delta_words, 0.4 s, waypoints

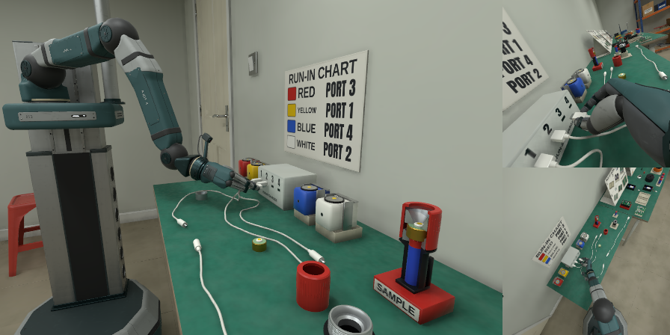R 3 202 715, 86 43 28, 31 0 -95, 5, tips 17 33 124, 16 59 125, 7 46 62. Base. Camera 1060, 0 21 98, 100 1 0

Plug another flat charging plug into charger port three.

R right 21 down 4 away 7 ccw 1 close 5t501517494i503484494m500500500 B500500500
